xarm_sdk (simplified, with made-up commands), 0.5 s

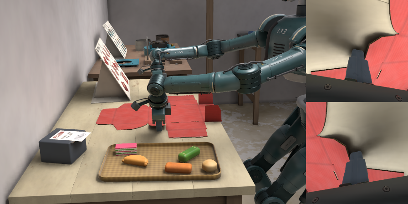R 615 -198 20, 0 41 -91, 0 -91 -41, 0. L 613 202 17, 0 -41 -91, 1 -91 41, 0. Base. Camera 604 1553 538, 2 -96 -30, -100 -1 -4
right.set_servo_cartesian([615.3, -197.7, 20.0, -155.9, 0.1, 0.0])
right.set_gripper_position(0)
left.set_servo_cartesian([613.5, 201.7, 16.8, 155.8, 0.2, 0.3])
left.set_gripper_position(0)
base.move(0.0, 0.0, 0.0)

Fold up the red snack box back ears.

right.set_servo_cartesian([611.6, -134.8, 64.8, -155.0, -0.1, 0.1])
right.set_gripper_position(4)
left.set_servo_cartesian([615.2, 137.4, 63.0, 155.2, 0.0, 0.2])
left.set_gripper_position(6)
base.move(0.1, 0.0, 0.0)
